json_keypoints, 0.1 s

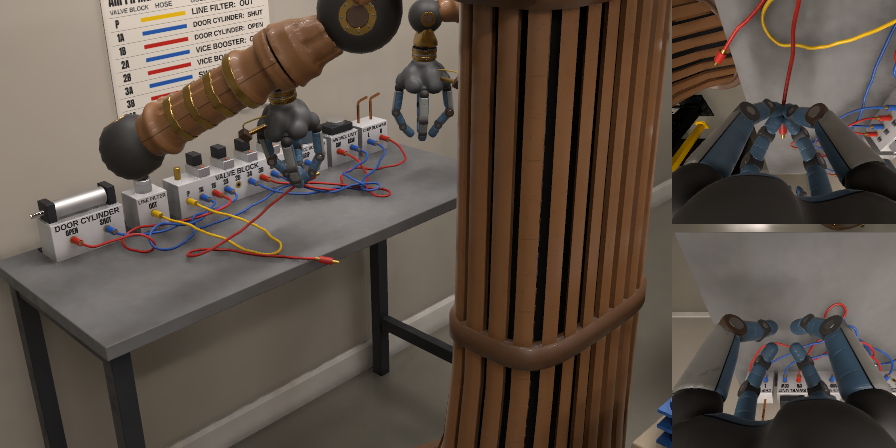R 533 -382 138, 5 0 -100, 70 71 3, 33, tips 0 -26 179, 27 0 179, 0 27 179, -27 0 179. L 505 41 138, 0 -15 -99, 73 68 -10, 0, tips 0 9 179, 13 -2 180, 4 -11 174, -11 1 174. Base. Camera -836 1109 766, 69 -60 -40, -67 -74 -4
{"right": {"points": [526.9, -382.0, 257.6, 513.8, -400.5, 136.8, 551.2, -362.8, 138.6], "thumb": [0.0, -26.2, 178.8], "index": [26.7, -0.3, 179.2], "middle": [-0.2, 26.5, 178.9], "ring": [-26.9, -0.1, 179.3]}, "left": {"points": [505.0, 58.6, 256.6, 512.1, 47.6, 136.8, 497.4, 33.8, 138.9], "thumb": [0.0, 8.9, 179.0], "index": [13.1, -1.6, 179.7], "middle": [4.2, -11.1, 174.4], "ring": [-10.9, 1.3, 174.4]}, "base": [0.0, 0.0, 0.000]}

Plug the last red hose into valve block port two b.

{"right": {"points": [526.9, -381.7, 257.6, 513.8, -400.5, 136.8, 551.3, -362.7, 138.6], "thumb": [0.0, -27.0, 179.1], "index": [26.7, -0.1, 179.5], "middle": [-0.3, 26.1, 178.3], "ring": [-26.7, -0.2, 179.2]}, "left": {"points": [511.4, 57.5, 251.8, 518.8, 46.2, 132.2, 505.5, 31.4, 134.4], "thumb": [0.0, -4.5, 170.8], "index": [-8.3, 0.3, 166.4], "middle": [0.0, -1.9, 169.2], "ring": [-1.4, 0.4, 169.0]}}
